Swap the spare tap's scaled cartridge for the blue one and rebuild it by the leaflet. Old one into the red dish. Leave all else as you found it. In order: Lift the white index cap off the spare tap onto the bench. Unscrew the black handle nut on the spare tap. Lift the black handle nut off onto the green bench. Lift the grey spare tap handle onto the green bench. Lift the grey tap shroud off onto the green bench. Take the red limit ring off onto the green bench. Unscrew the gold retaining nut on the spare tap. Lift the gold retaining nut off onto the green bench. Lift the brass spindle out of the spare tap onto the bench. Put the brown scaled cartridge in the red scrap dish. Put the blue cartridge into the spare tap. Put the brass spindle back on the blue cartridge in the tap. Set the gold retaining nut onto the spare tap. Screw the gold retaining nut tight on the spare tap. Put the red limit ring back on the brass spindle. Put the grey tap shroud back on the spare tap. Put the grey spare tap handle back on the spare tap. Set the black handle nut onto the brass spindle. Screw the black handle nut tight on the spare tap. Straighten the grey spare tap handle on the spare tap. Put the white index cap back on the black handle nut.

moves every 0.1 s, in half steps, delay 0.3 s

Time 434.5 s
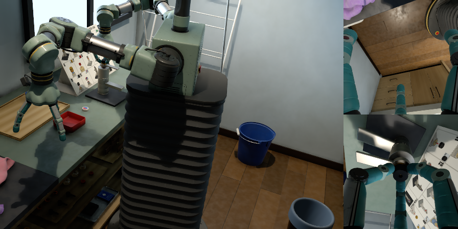C530 R433696713500600500424500565026t500479646i518511646m481511647e494619745 L422663496500600500515500599142t500582647i571459647m429459647e420612565

R504498498500646500500
R504498498500648500500
R503496499502648501500
R501496498502646501500
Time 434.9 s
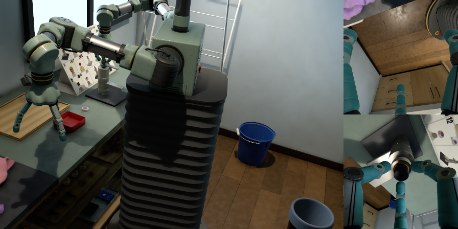C530 R433696713500600500502500600040t500473646i524514646m475514647e494620745 L422663496500600500515500599142t500582647i571459647m429459647e420612565

R503496499502646501500
R501498498500646500500e494512499
R501498498500646500500
R501498498500646500500
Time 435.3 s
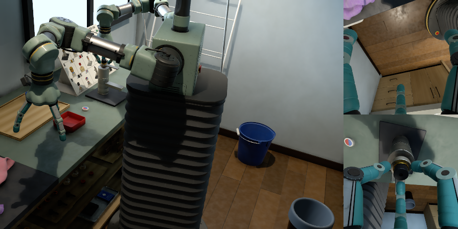C530 R433696713500600500579500561040t500473646i524514646m475514647e495623746 L422663496500600500515500599142t500582647i571459647m429459647e420612565

R502496497502646501500
R504498498502648501500
R504498498500648500500e494512499
R503498499500646500500
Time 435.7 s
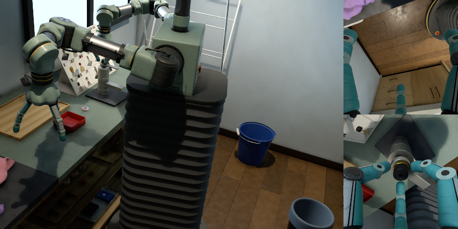C530 R433696713500600500597500476040t500473646i524514646m475514647e495626746 L422663496500600500515500599142t500582647i571459647m429459647e420612565

R501496498500646500500
R501498498500646500500
R502498497500648500500
R501496498502646501500e497514501
